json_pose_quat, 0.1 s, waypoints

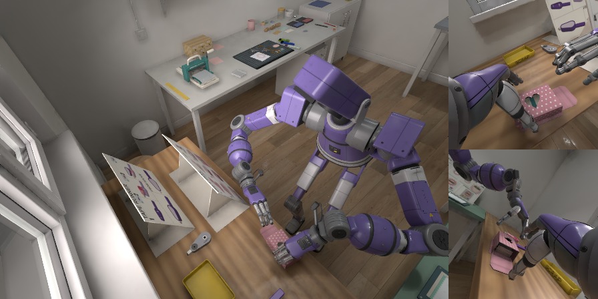R 479 -67 77, 34 60 -72, 35 63 69, 90, tips 15 -9 124, 20 102 125, 4 91 125, -13 97 122. L 521 64 80, -8 -28 -96, -94 33 -2, 96, tips 15 12 123, 21 -103 125, 4 -106 125, -13 -107 121. Base. Camera 896 188 1001, -47 -50 -73, -66 74 -9
{"right": {"position": [0.479, -0.067, 0.077], "rotation": [0.094, 0.235, 0.898, 0.361], "gripper": 0.090, "thumb": [0.015, -0.009, 0.124], "index": [0.020, 0.102, 0.125], "middle": [0.004, 0.091, 0.125], "ring": [-0.013, 0.097, 0.122]}, "left": {"position": [0.521, 0.064, 0.080], "rotation": [0.115, 0.572, -0.807, 0.093], "gripper": 0.096, "thumb": [0.015, 0.012, 0.123], "index": [0.021, -0.103, 0.125], "middle": [0.004, -0.106, 0.125], "ring": [-0.013, -0.107, 0.121]}, "base": [0.000, 0.000, 0.000]}

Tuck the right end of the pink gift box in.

{"right": {"position": [0.478, -0.068, 0.078], "rotation": [0.093, 0.234, 0.898, 0.360], "gripper": 0.076, "thumb": [0.015, -0.012, 0.123], "index": [0.017, 0.105, 0.124], "middle": [0.005, 0.048, 0.094], "ring": [-0.012, 0.050, 0.104]}, "left": {"index": [0.021, -0.106, 0.124], "ring": [-0.013, -0.106, 0.121]}, "base": [0.000, 0.001, 0.000]}
